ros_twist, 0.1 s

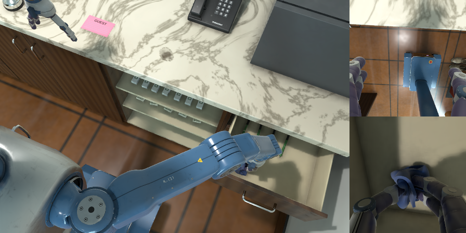R 484 -541 32, -8 16 -98, 7 -98 -17, 8, tips 0 -12 146, 12 13 146, -12 13 146. L 546 225 422, 0 0 -100, 0 -100 0, 126, tips 0 75 145, 12 -74 147, -12 -74 147. Camera 108 -401 1208, 36 15 -92, 40 -92 0

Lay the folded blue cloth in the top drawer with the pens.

right_twist: {linear: {x: 0.001, y: 0.009, z: 0.009}, angular: {x: -0.17, y: -0.03, z: -0.01}}
right_gripper: {position: 0.030}
right_thumb: {thumb_x: 0.000, thumb_y: -0.030, thumb_z: 0.001}
right_index: {index_x: 0.000, index_y: 0.024, index_z: 0.001}
right_middle: {middle_x: 0.000, middle_y: 0.024, middle_z: 0.008}
left_twist: {linear: {x: 0.000, y: 0.000, z: 0.000}, angular: {x: 0.00, y: 0.00, z: 0.00}}
left_gripper: {position: 0.126}
left_thumb: {thumb_x: 0.000, thumb_y: 0.000, thumb_z: 0.000}
left_index: {index_x: 0.000, index_y: 0.000, index_z: 0.000}
left_middle: {middle_x: 0.000, middle_y: 0.000, middle_z: 0.000}
